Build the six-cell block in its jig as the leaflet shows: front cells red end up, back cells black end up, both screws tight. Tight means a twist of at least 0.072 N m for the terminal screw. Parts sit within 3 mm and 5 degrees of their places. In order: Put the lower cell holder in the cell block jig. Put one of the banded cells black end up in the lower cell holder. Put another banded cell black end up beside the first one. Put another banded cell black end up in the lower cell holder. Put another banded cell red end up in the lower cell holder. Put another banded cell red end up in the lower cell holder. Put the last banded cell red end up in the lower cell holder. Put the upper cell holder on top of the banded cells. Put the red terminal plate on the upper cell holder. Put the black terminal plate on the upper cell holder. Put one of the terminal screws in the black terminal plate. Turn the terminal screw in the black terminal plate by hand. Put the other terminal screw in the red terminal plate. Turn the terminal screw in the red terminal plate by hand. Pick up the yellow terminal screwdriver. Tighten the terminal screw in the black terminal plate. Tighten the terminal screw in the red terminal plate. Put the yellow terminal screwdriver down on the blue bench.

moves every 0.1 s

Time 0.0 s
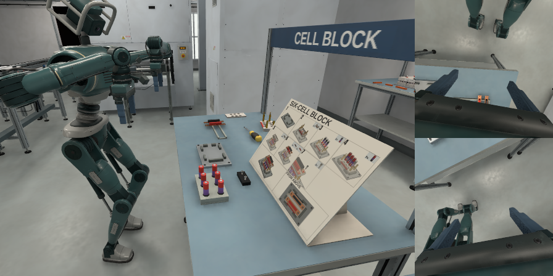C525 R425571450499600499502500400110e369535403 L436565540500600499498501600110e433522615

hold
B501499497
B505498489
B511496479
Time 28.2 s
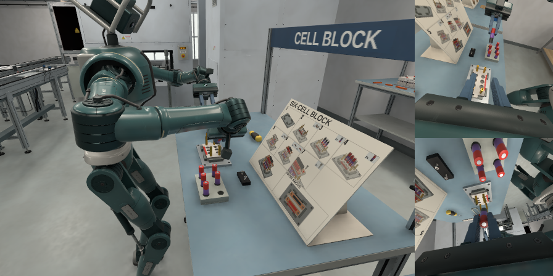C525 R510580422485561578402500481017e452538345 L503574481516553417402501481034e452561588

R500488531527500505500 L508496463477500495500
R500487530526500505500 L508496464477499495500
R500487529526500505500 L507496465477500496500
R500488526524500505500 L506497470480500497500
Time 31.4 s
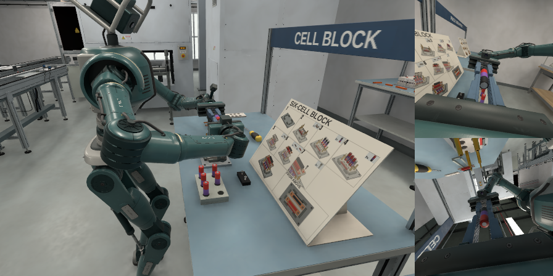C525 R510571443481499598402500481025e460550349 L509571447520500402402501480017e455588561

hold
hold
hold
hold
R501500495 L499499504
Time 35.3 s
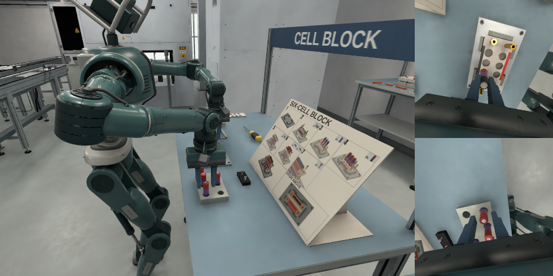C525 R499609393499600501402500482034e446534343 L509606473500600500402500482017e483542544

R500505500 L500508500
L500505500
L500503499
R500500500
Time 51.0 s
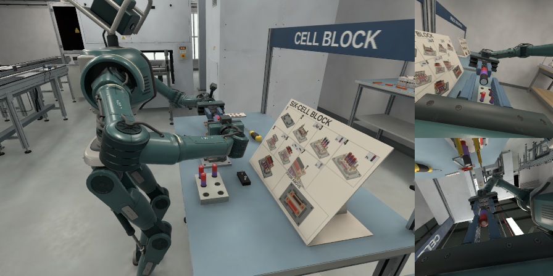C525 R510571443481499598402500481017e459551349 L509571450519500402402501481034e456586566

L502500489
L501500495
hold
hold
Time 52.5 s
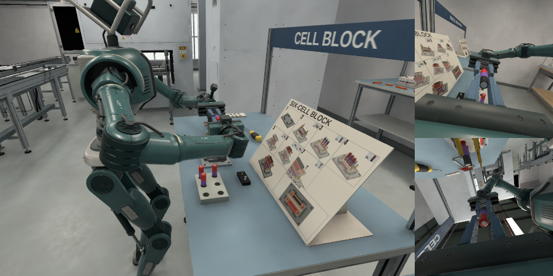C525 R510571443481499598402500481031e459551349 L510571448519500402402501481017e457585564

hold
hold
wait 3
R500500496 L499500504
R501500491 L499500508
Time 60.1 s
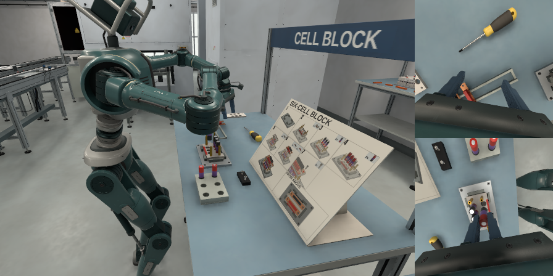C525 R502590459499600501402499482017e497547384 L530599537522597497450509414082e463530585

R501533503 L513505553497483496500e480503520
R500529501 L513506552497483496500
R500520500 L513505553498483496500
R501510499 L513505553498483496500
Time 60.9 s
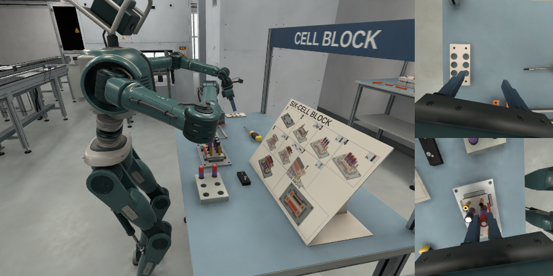C525 R503601459499600501402499482017e496553384 L541604584533594504501503400082e451535595

L511506548498484496500
L509506539499488496500
L507506527499492497500
L504506514499496499500
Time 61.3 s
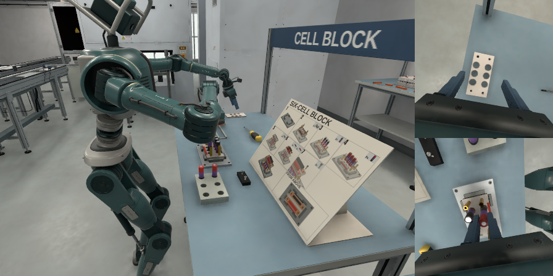C525 R503601459499600501402499482017e496553384 L545606599537593507517500402082e451538595

L502505505500498500500
hold
L500501500
hold
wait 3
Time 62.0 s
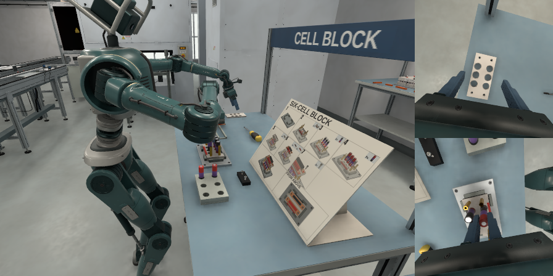C525 R503601459499600501402499482017e496553384 L545608600536593507518501402082e451539595

R500502500 L500505500
R500504499 L500511501
R500507499 L501519502
R500509499 L501525502e506508495
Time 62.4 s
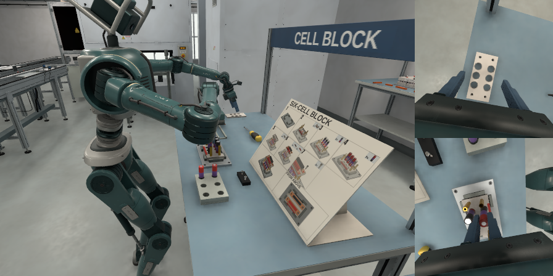C525 R503603459499600501402500482017e496554384 L545612600536593507518501402082e452541594

R500510500 L500525500
R500510500 L500520500
R500508500 L500512500
R500505500 L500505499
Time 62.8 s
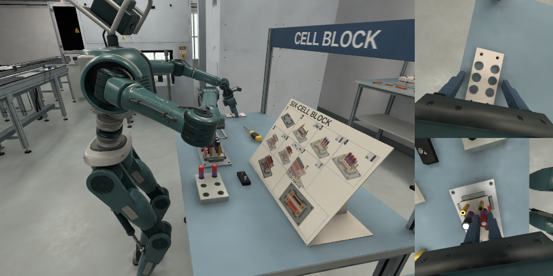C525 R503607459499600501402499482017e495556384 L545621600536593507518501402082e454545592

hold
R500501500 L500501500
L500501500500500500478
L500500500
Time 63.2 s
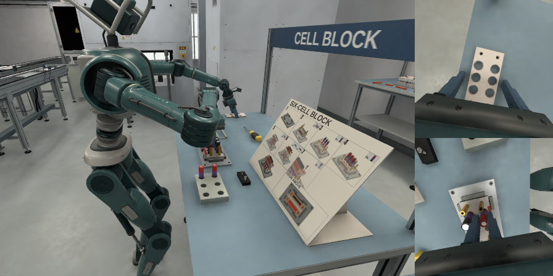C525 R503608459499600501402500482017e495556384 L545622600536593507518501402082e454545592

hold
hold
hold
hold
L500500500500500500490
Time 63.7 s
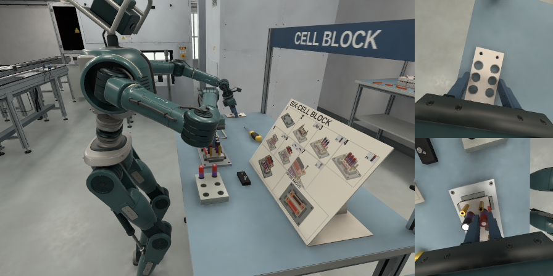C525 R503608459499600501402499482017e495556384 L545621600536593507518501402062e454545592

L500500500500500500490
L500500500500500500490
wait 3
R500501500500500500515
R500501500500500500510
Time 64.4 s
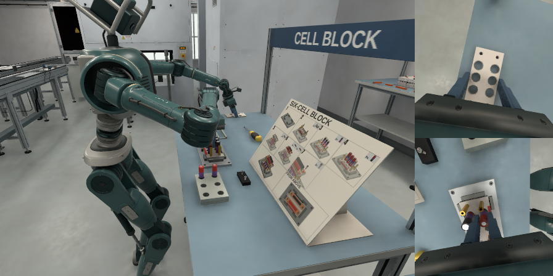C525 R503608459499600501402499482017e495556384 L545621600537593507518501402061e454545592

hold
hold
R500498500
R500495500
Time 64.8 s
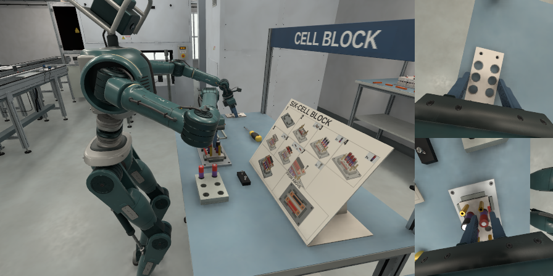C525 R503608459499600501402499481027e495556384 L545621600537593507518501402061e454545593

R500488500
R500480499
R500476494
R501478487
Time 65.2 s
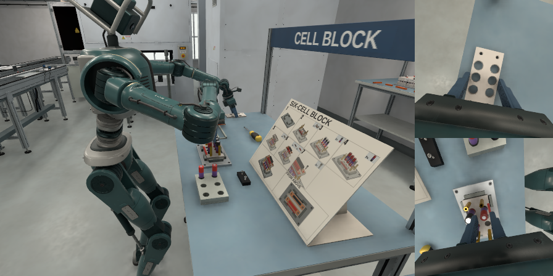C525 R503601459499600501402500482027e495552383 L545621600537593507518501402061e454545592

R502484477500500500507
R503492466
R504498458
R504502453
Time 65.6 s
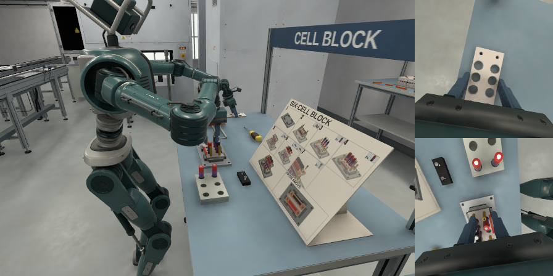C525 R504595444500600501402500482034e488549371 L545621600537593507518501402061e454545592

R504504452
R504506453
R503506460
R503506469
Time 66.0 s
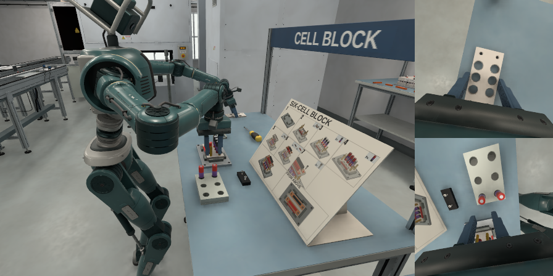C525 R506597426499600501402500482034e473545356 L545621600537593507518501402061e454545592

R502505480
R501504490
hold
hold
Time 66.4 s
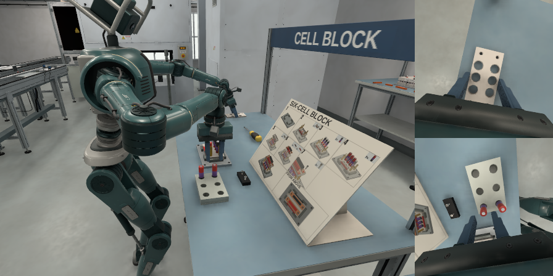C525 R506599419499600501402500482034e469544353 L545621600537593507518501402061e454545593

R500500500
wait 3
R500505500
R501512500
R501520500
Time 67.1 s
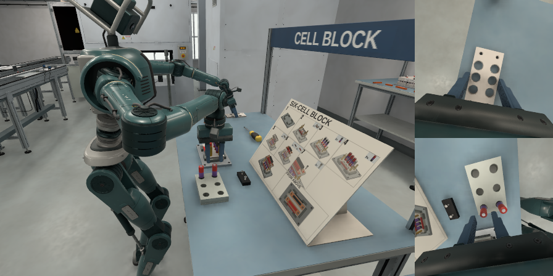C525 R507602419499600501402500482034e469545353 L545621600537593507518501402061e454545593

R501525500
R500520500
R500512500
R500506500
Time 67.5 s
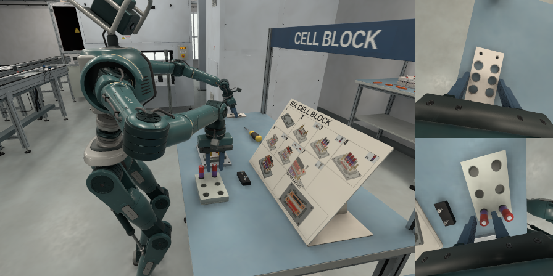C525 R507610419499600501402499482034e469548354 L545621600536593507518501402061e454545592

R500502500
hold
R500499500500500500466
hold
R500500500
hold
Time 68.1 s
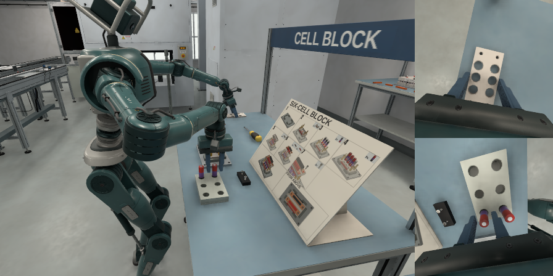C525 R507611419499600501402500482033e469548354 L545621600537593507518501402061e454545592

hold
hold
hold
hold
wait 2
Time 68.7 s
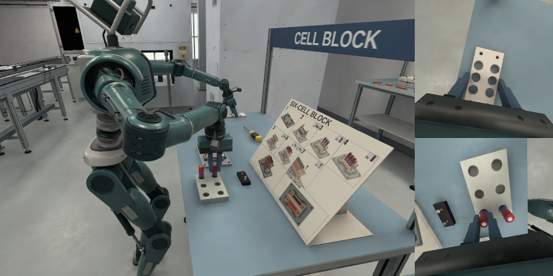C525 R507611419499600501402500482017e469548354 L545621600537593507518501402061e454545592

R500494500
R500487500
R500475500
R499465501
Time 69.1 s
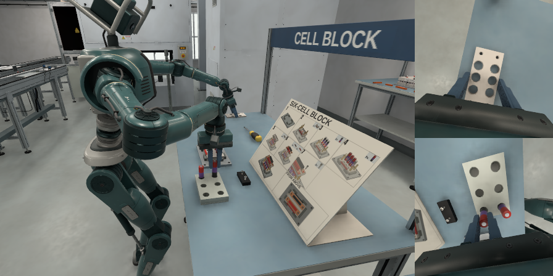C525 R507605419500600501402500482017e469546353 L545621600537593507518501402061e454545592

R499461506
R498463513e513490507
R497472525
R496481537
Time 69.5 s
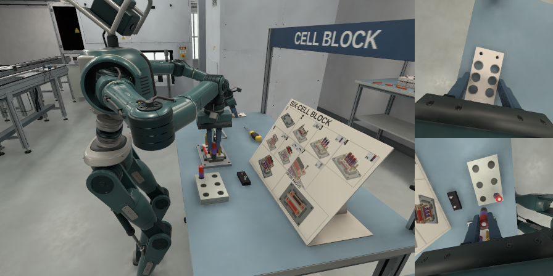C525 R506590423500600501402500482017e474543356 L545621600536593507518501402061e454545593

R496488546
R496491551
R495492552
R495493551500500500500
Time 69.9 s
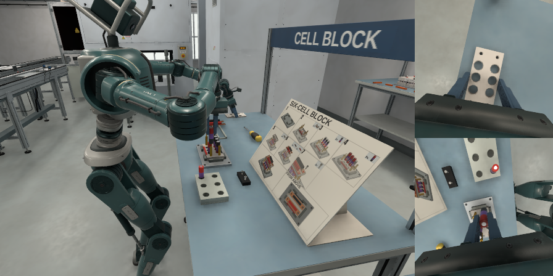C525 R504585446499600500402499482017e491544373 L545621600537593507518501402061e454545593

R495497547
R496503541
R497515529
R498527517
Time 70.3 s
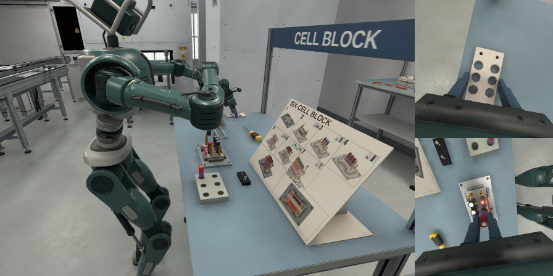C525 R502585463499600500402499482017e500546390 L545621600536593507518501402061e454545593

R499533507
R500533501
R500525499
R500515500
